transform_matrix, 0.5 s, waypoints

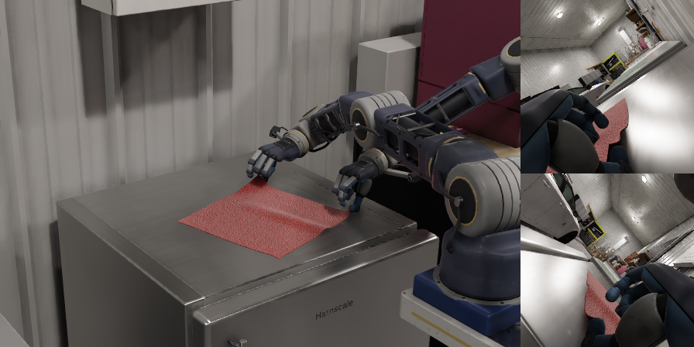R 595 82 18, -15 57 -81, -20 78 59, 14, tips 14 21 90, 14 59 91, 5 37 61, -8 34 55. L 824 147 18, 4 62 -79, 34 -75 -57, 16, tips 14 -20 91, 14 -60 91, 5 -36 61, -9 -33 55. Camera -580 1171 745, 74 -55 -38, -59 -80 1
right matrix: -0.969 -0.201 -0.146 0.595 -0.249 0.780 0.574 0.082 -0.001 0.592 -0.806 0.018; gripper: 0.014; thumb: 0.014 0.021 0.090; index: 0.014 0.059 0.091; middle: 0.005 0.037 0.061; ring: -0.008 0.034 0.055
left matrix: 0.941 0.337 0.041 0.824 0.242 -0.749 0.617 0.147 0.239 -0.570 -0.786 0.018; gripper: 0.016; thumb: 0.014 -0.020 0.091; index: 0.014 -0.060 0.091; middle: 0.005 -0.036 0.061; ring: -0.009 -0.033 0.055

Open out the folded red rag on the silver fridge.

right matrix: -0.968 -0.224 -0.110 0.597 -0.250 0.867 0.431 0.075 -0.001 0.445 -0.896 0.027; gripper: 0.028; thumb: 0.013 0.011 0.090; index: 0.013 0.066 0.091; middle: 0.005 0.037 0.063; ring: -0.008 0.033 0.056
left matrix: 0.950 0.307 0.053 0.827 0.248 -0.849 0.467 0.140 0.189 -0.430 -0.883 0.027; gripper: 0.028; thumb: 0.013 -0.011 0.090; index: 0.013 -0.066 0.091; middle: 0.005 -0.036 0.063; ring: -0.009 -0.034 0.056
